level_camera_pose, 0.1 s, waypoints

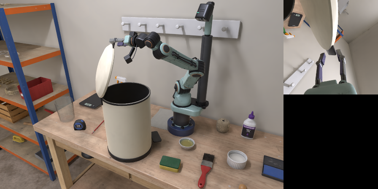R -117 209 922, -74 16 65, -63 -51 -59, 34. Camera 806, -2 45 89, 100 4 0
R471552481426516565437449441034

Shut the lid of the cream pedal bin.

R486561484436508576440433456034
